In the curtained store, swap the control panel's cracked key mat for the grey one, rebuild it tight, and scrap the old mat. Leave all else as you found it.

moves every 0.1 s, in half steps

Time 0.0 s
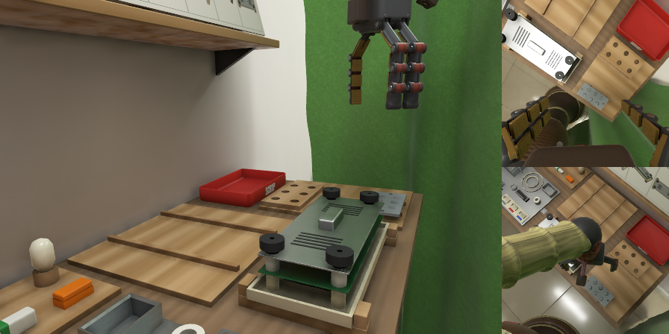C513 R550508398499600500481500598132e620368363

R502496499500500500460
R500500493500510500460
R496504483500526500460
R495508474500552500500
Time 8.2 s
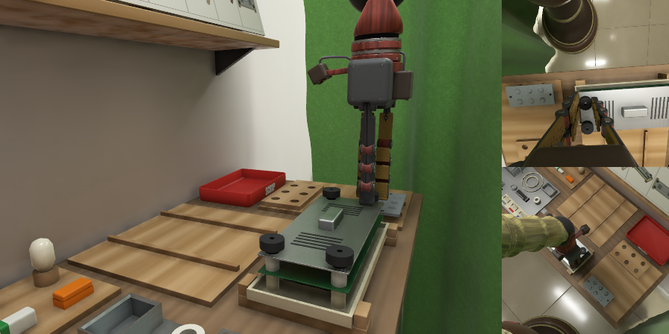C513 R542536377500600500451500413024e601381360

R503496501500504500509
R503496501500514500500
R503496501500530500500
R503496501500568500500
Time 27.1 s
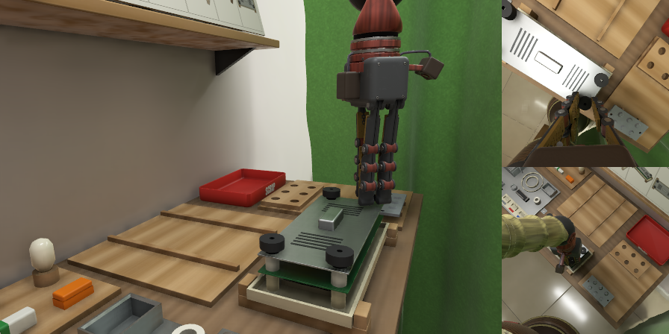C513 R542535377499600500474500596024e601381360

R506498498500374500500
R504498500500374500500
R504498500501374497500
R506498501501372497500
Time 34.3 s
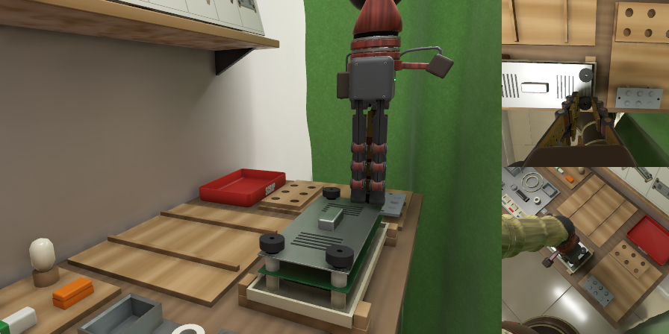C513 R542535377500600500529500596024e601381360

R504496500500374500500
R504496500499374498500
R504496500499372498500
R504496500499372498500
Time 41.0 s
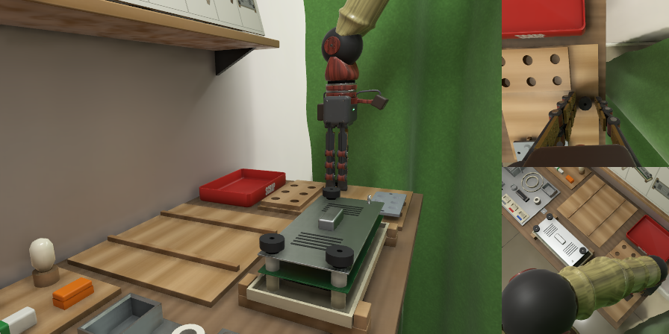C513 R547549443500600500546500589038e597400398

R502484499
R501466497500502500500
R501440494501510502500
R501422490500522500500
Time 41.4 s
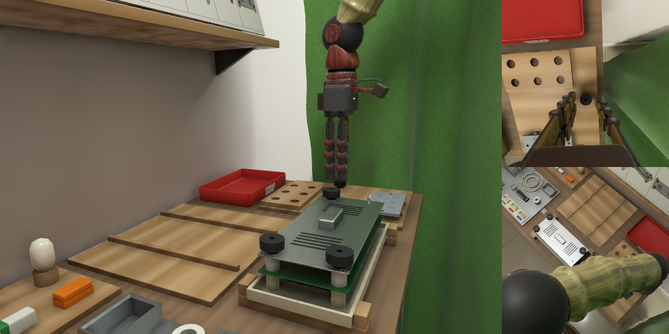C513 R547542443499600501550500587038e599396396

R496414476500548500500
R490420459500572500500
R483440437500592500500
R479464423499602498500
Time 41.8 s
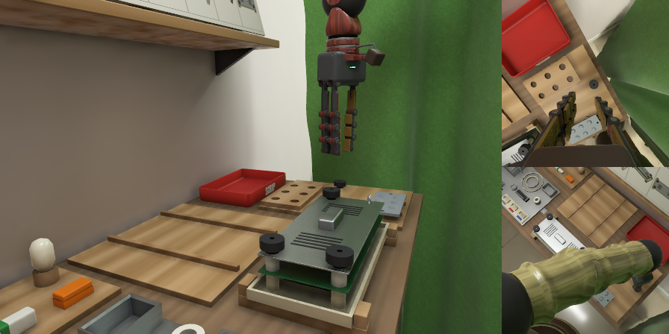C513 R544528433499600501587500549038e604386387

R478484414499608498500
R477492413500608500500
R479496409500608500500
R477496410498608501500
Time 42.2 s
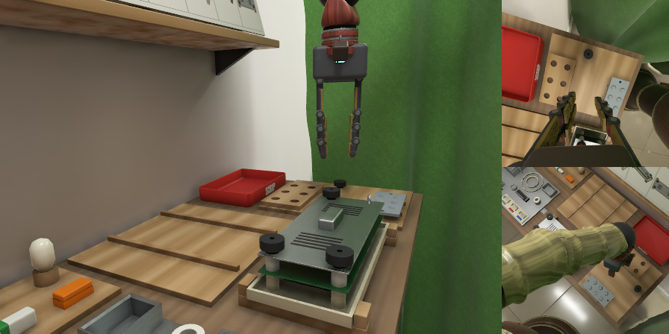C513 R539527415500600501597500475038e603383378

R477496410498608501500
R477496413498606501500
R477496413500606500500
R478498412500606500500
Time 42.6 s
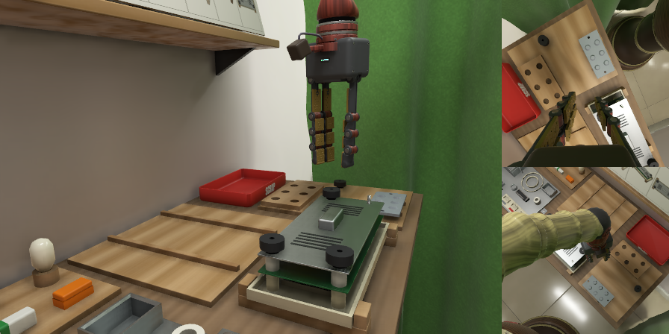C513 R535527400500600501561500421038e601382369

R479502416501602502500
R482506424499594503500
R488510445498570501500
R495510470498544501500
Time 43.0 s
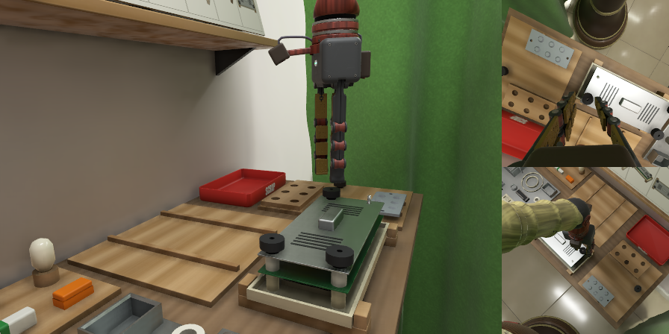C513 R530529384500600501498501400038e598382363

R498506489498522501500
R501500497
hold
hold
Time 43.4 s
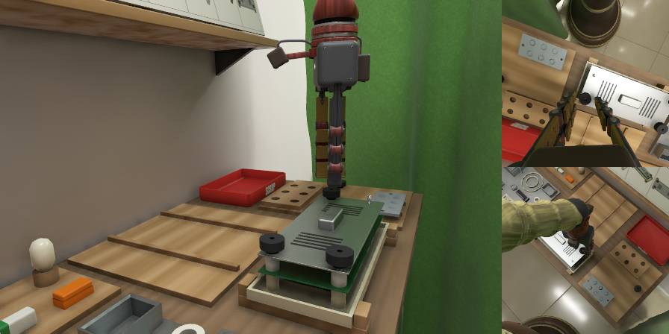C513 R530529383500600500492500400038e597382362

R502508499
R502522499
R502528499
R500522500
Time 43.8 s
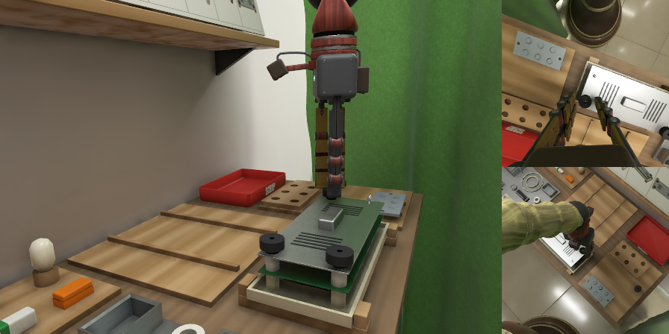C513 R530534383500600500492500400038e595385363

R502512499
hold
hold
hold
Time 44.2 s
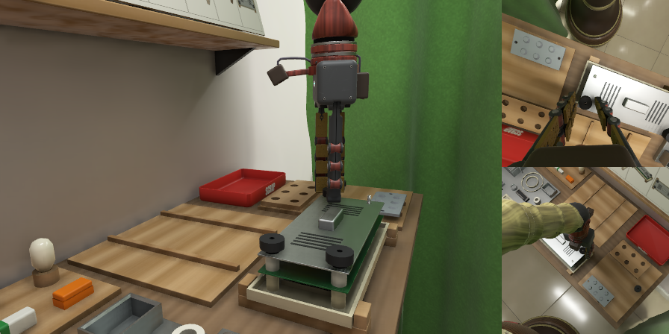C513 R530535383500600500492500400038e594386363

R502496499500500500479
hold
hold
hold
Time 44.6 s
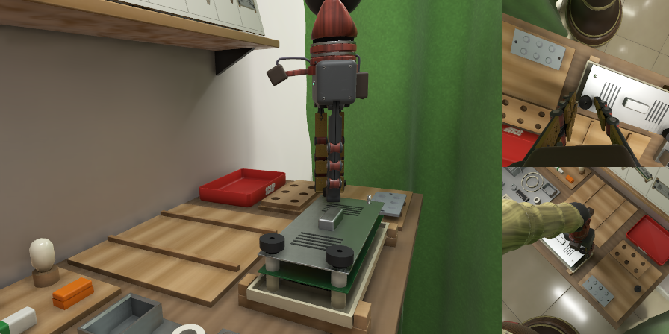C513 R530535383500600500492500400033e594386363

hold
hold
hold
hold
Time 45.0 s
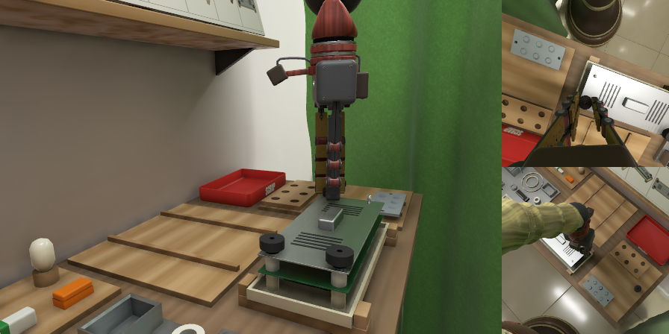C513 R530535383500600500492500400024e594386363

R503496498500492500492
R503496498500450500500
R503496498500404500500
R503496498500380500500
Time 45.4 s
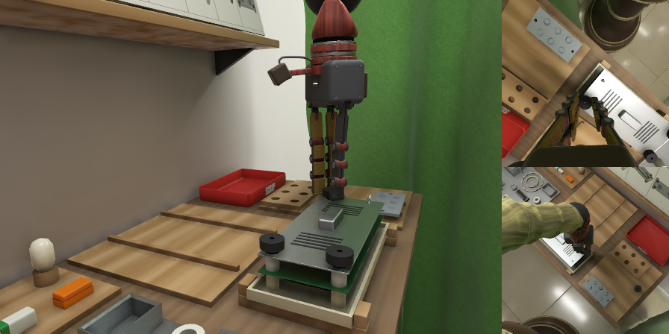C513 R530535383500600500535500406024e594386363

R502496499500374500500
R502496499498372501500
R502498499498372501500
R502498499498374501500
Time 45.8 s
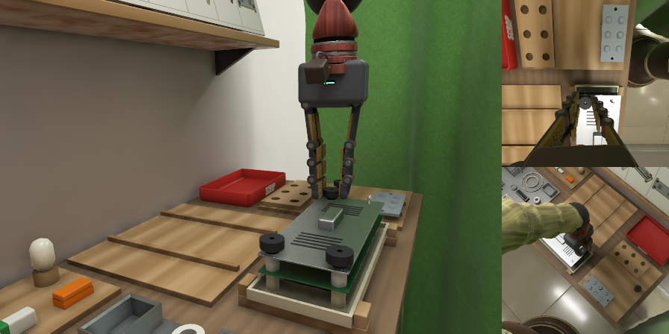C513 R530535383500600500595501469024e594386363

R502498499500374500500
R502498499499374498500
R502498499499374498500
R502498499499374498500
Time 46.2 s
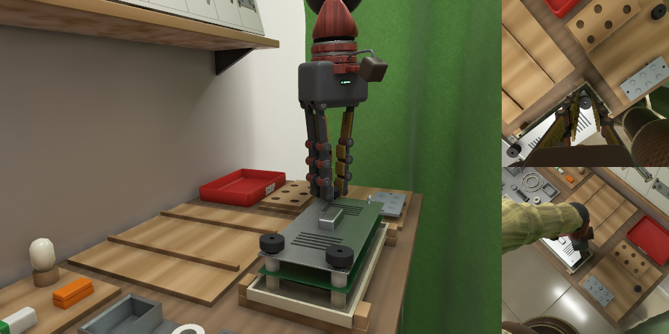C513 R530535383500600500584500555024e594386363

R502498499500372500500
R502498499500372500500
R502498499500374500500
R502498499499374498500
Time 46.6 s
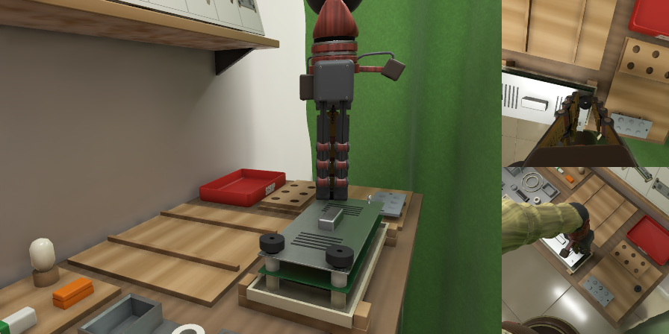C513 R530535383500600501520500598024e594386363

R502498499499372498500
R502498499497372499500
R502498499498374501500
R502498499498374501500
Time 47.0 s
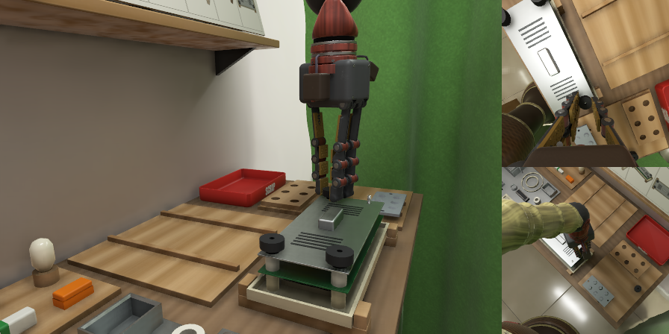C513 R530535383500600500428500569024e594386363

R502498499500374500500
R502498499500374500500
R502498499500372500500
R502498499500372500500
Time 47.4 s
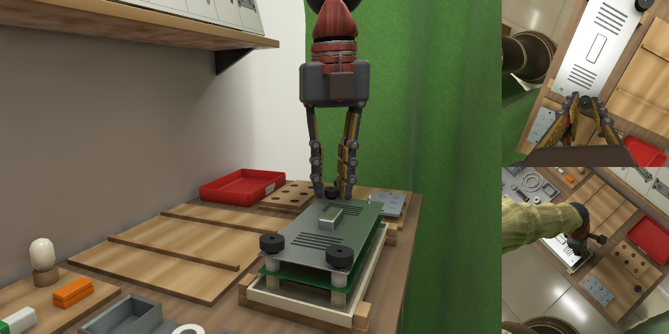C513 R530535383500600501401500486024e594386363

R502498499497374499500
R502498499499374498500
R502498499500382500500
R503498498500422500500
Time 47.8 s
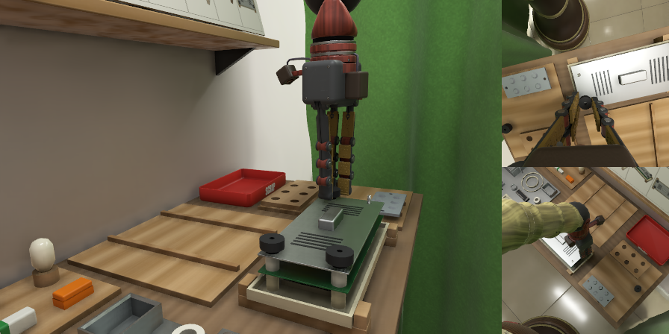C513 R530535383500600500445500417024e594386363

hold
hold
R502498499500500500500
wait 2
R502498499500502500515
R503498498500504500509
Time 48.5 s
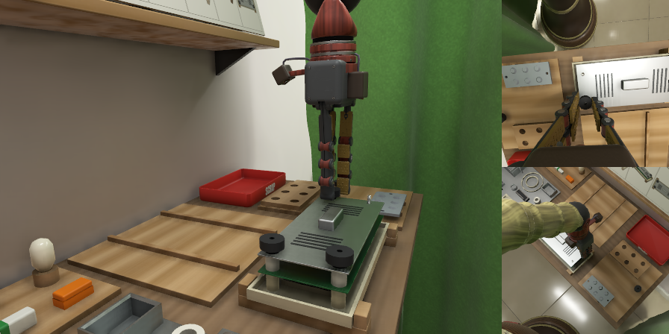C513 R530535383500600500449500414024e594386363

R503498498500512500500
R503498498501528502500
R503498498501566502500
R502496499500604500500
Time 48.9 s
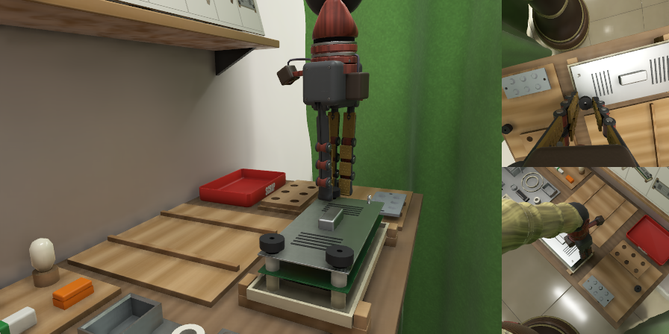C513 R530536383500600501431500428031e594386363

R502496499500624500500
R502496499501626502500
R503496498501626502500
R502496499500626500500
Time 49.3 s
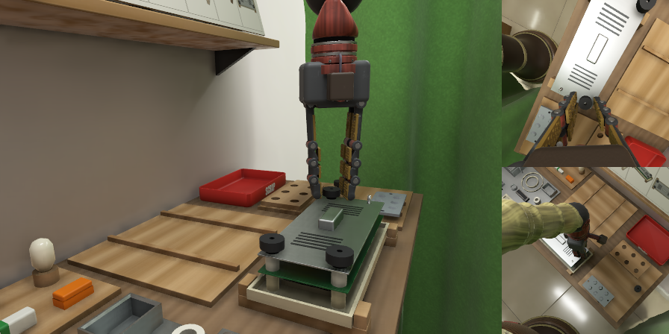C513 R530535383499600500400499507033e594385363

R503496501500626500500
R502498499502626499500
R502496499502626499500
R502496499500628500500
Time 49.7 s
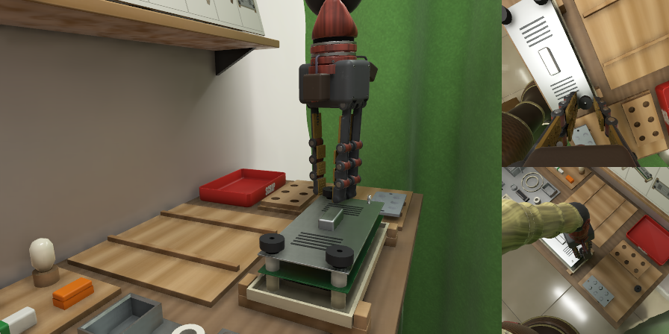C513 R530535383500600500443500582033e594386363

R502496499501628502500
R503498498500626500500
R503496498502626499500
R502496499502626499500
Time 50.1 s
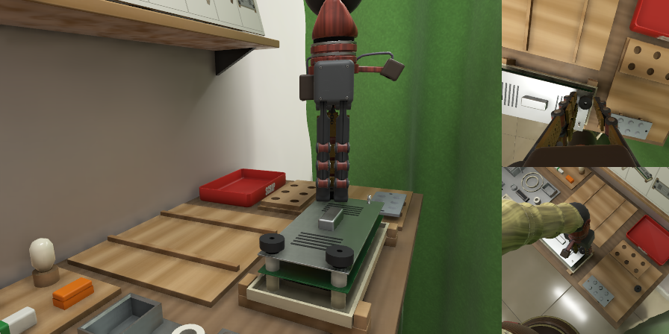C513 R530535383500600500529500596033e594386363

R502496499501626502500
R503498498501626502500
R504496500500626500500
R502496499500626500500
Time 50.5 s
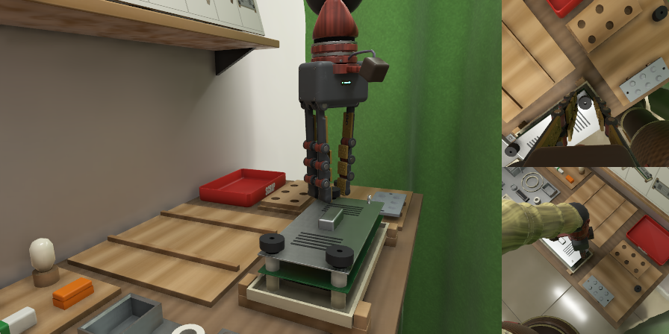C513 R530535383500600500593500537033e594386363

R502496499500628500500
R503498498500628500500
R503496498502626499500
R502496499503618501500
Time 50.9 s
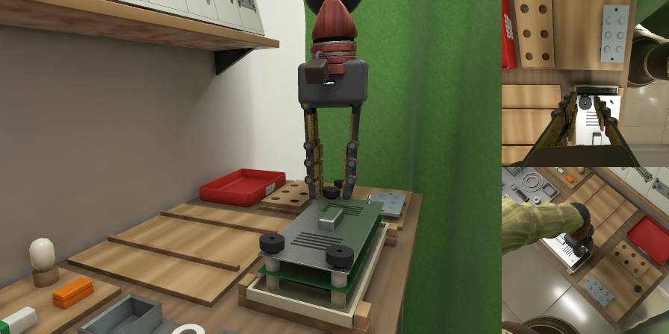C513 R530535383500600500587500450033e594386363

R502496499501576502500
R503498498500530500500
hold
R502496499500500500500
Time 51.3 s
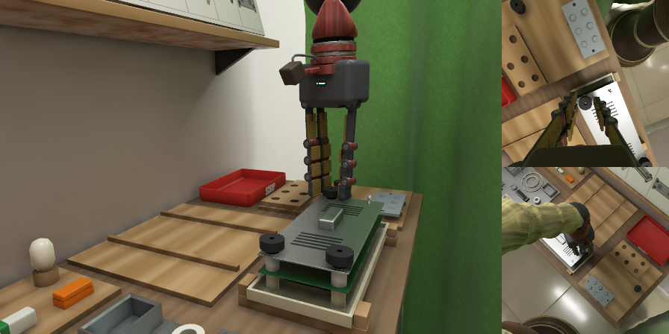C513 R530535383500600500565500424033e594386363

R502496499501500502489
hold
R503496498500496500500
R502496499500486500500
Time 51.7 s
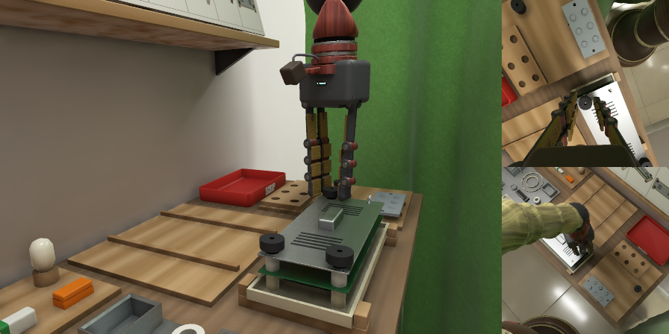C513 R530535383500600500565500424031e594386363

R502496499500470500500
R502496499500434500500
R502496499500398500500
R502496499498378501500
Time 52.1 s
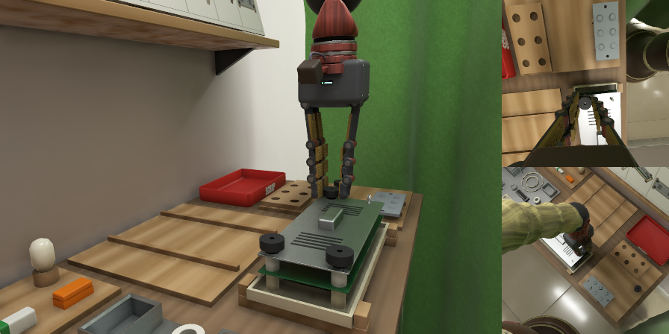C513 R530535383500600501591500459025e594386363

R502496499498374501500
R502496499500374500500
R502496499500372500500
R502498499500372500500
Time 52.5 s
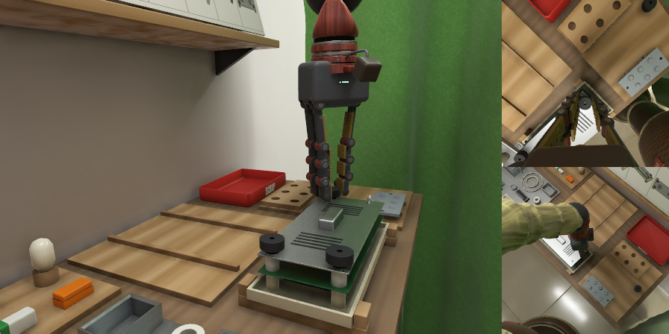C513 R530535383500600500589500546025e594385363

R502498499499374498500
R503498498499374498500
R503498498500374500500
R503498498498374501500
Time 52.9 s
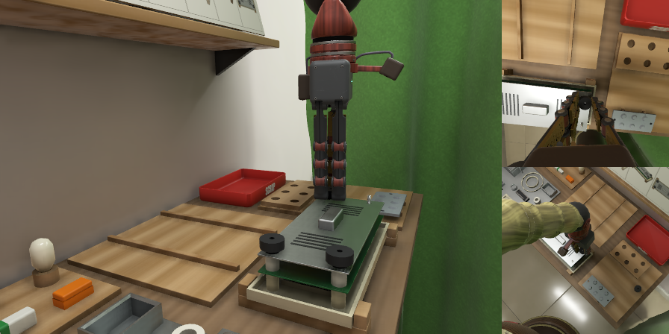C513 R530535383500600500520500598025e594386363

R503498498498372501500
R503498498499372498500
R503498498500374500500
R503498498500374500500
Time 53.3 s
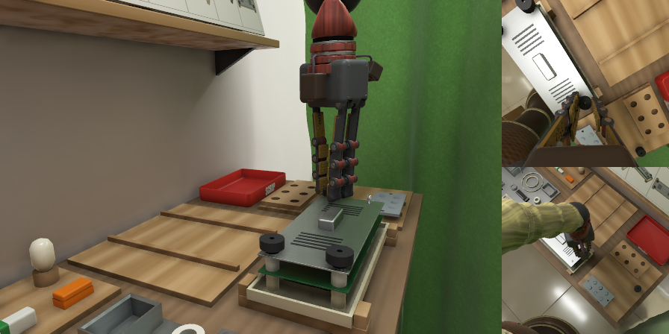C513 R529535383500600500436500577025e594386363

R503498498500374500500
R504498500500372500500
R504498500500372500500
R504498500500374500500
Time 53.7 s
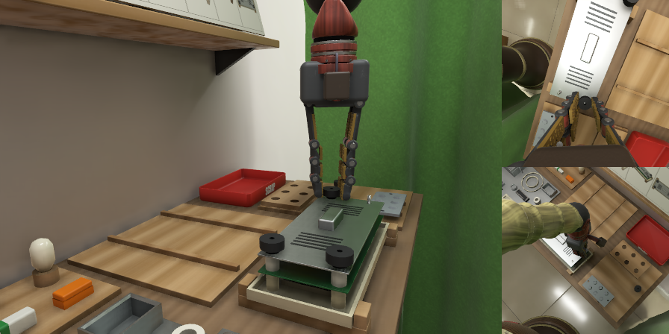C513 R530535383499600500400499497025e594385363

R504498500500374500500
R503498501500374500500
R503498501500382500500
R503498501500422500500
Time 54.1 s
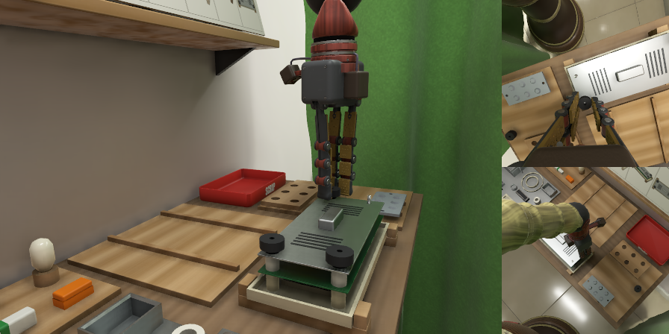C513 R530535383500600500438500422025e594385363

hold
hold
hold
R503498501500502500508
R503498501500504500500
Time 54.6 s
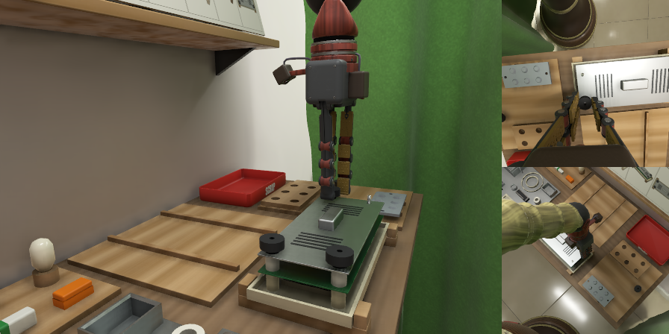C513 R530535383500600500450500414025e594386363

R503498501500514500500
R503498501502530499500
R502496499502568499500
R501494497501602502500
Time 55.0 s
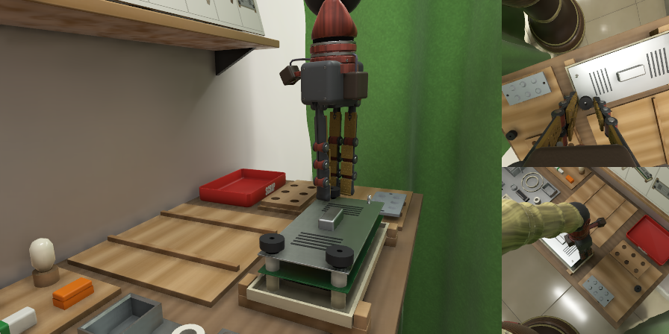C513 R530535383500600500424500435033e594386363

R502496499501622502500
R502496499500626500500
R502496499502628499500
R502496499502626499500
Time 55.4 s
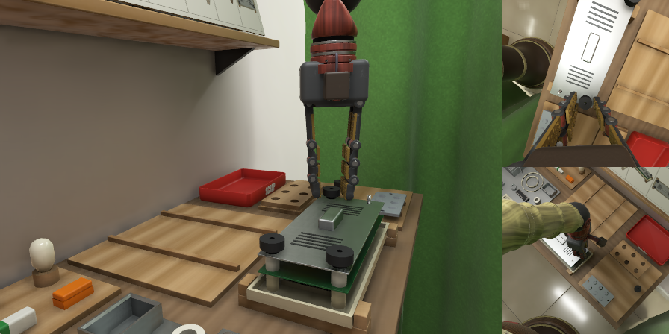C513 R530535383500600500402500519033e594386363

R502496499503626501500
R502496499501626502500
R502496499500626500500
R502496499500628500500
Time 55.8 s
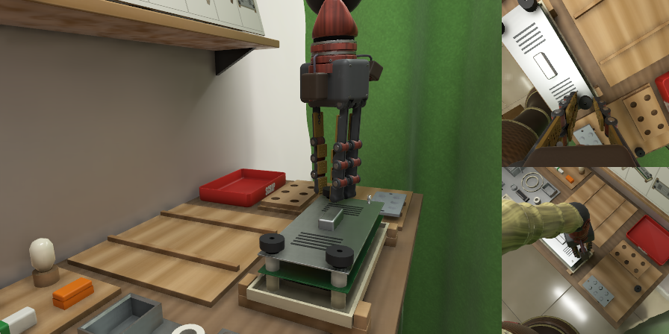C513 R530535383500600500453500588033e594386363

R502496499500628500500
R503496498502626499500
R503496498502626499500
R502496499501626502500
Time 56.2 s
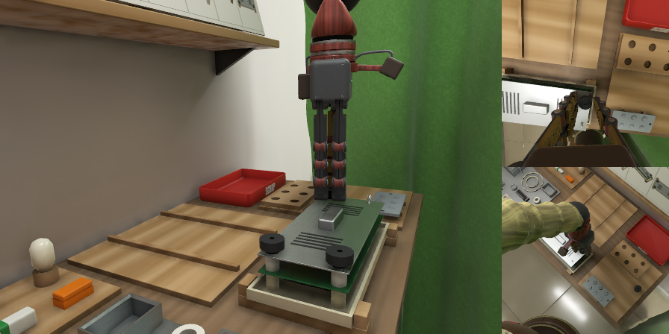C513 R530535383500600500540500592033e594386363

R502498499501626502500
R504496500500626500500
R502496499500626500500
R502496499500628500500
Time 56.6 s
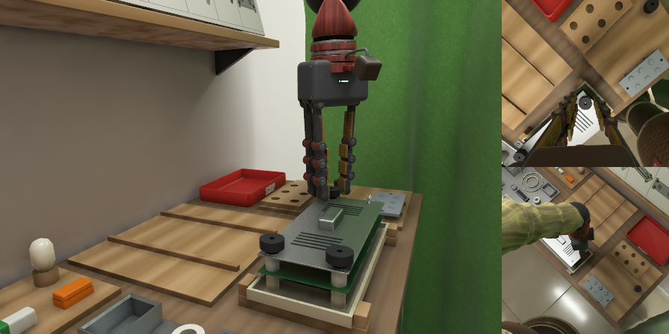C513 R530535383500600500597500526033e594386363

R503498498502628499500
R503496498502626499500
R502496499501626502500
R502496499501618502500
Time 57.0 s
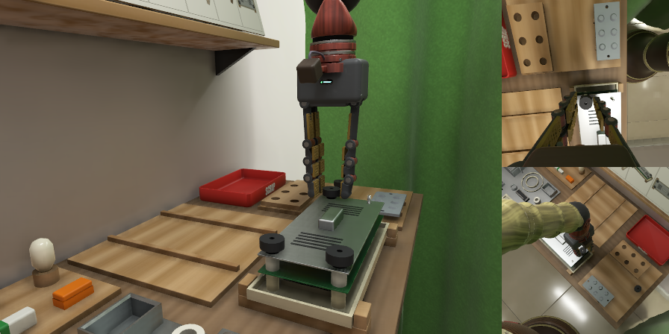C513 R530535383500600500581500441033e594386363

R503498498500576500500
R502496499500530500500
R502496499
hold
R503496498500500500489
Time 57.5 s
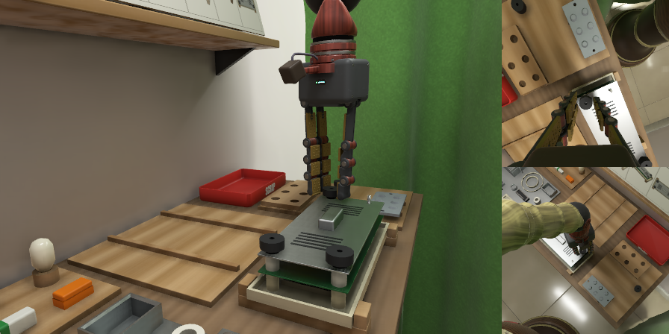C513 R530535383500600500565500424033e594386363

hold
R502498499500496500500
R502498499500486500500
R502496499500472500500
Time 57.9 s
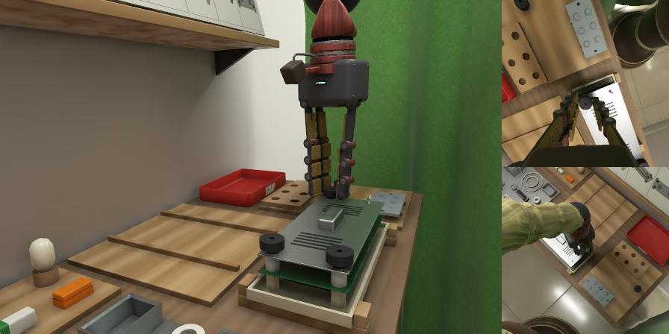C513 R530535383500600500569500428026e594386363

R503496498501434502500
R502496499501398502500
R500496500500378500500
R500496500500374500500
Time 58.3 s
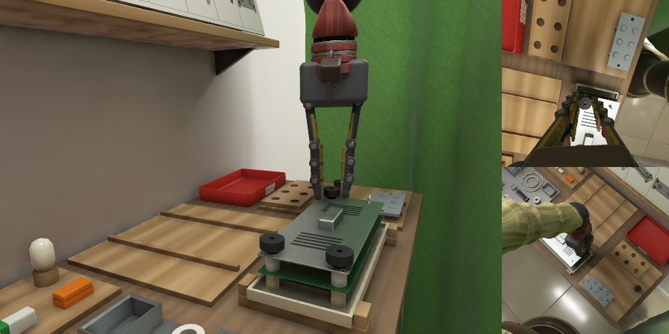C513 R530535383500600500600500491025e594386363

R500496500498372501500
R500496500498372501500
R502496499498374501500
R502496499500374500500
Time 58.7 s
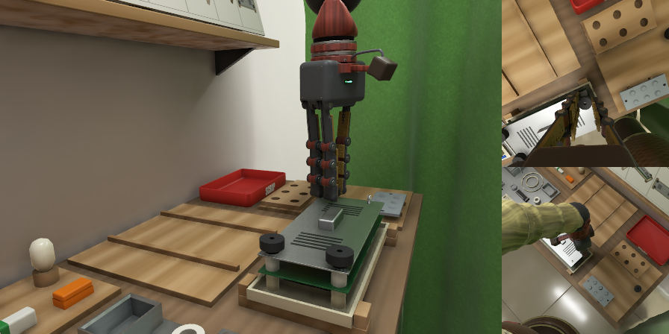C513 R530535383500600500569500572025e594386363

R502496499500374500500
R502496499498372501500
R502496499498372501500
R502496499500374500500
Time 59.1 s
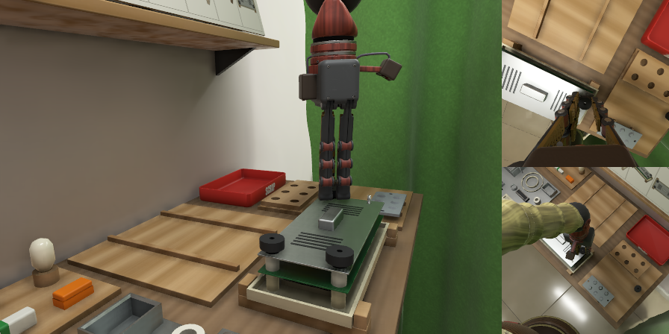C513 R530535383500600500486500599024e594386363

R502496499500374500500
R503496498500374500500
R503496498500374500500
R503496498500372500500
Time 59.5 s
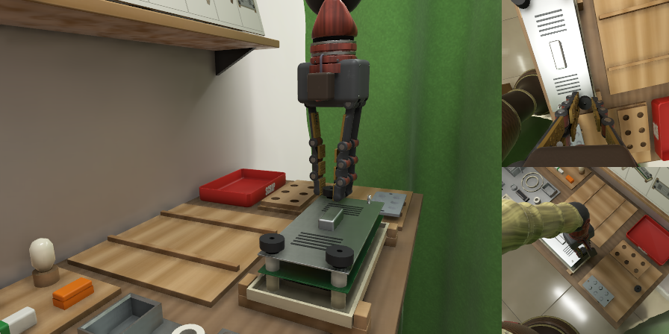C513 R530535383500600500414500551024e594386363

R503496498500372500500
R503496498499374498500
R504496500499374498500
R503496501500374500500
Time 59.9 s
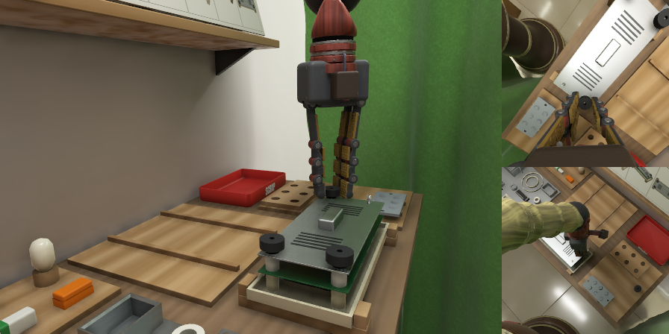C513 R530535383500600500406500465024e594386363

R503496501498372501500
R503496501500380500500
R503496501500424500500
R503496501500470500500
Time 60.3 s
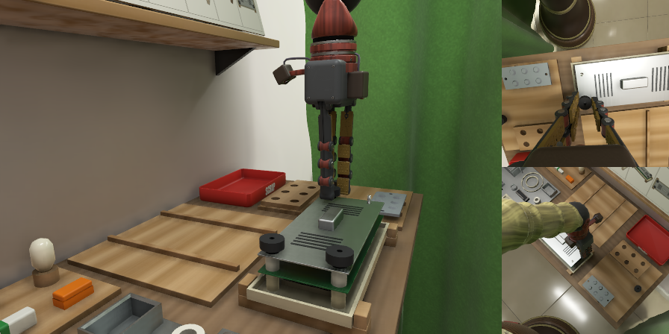C513 R530535383500600500449500414024e594386363

hold
hold
R503496501500502500508
R503496501500504500500
R503496501501514502500
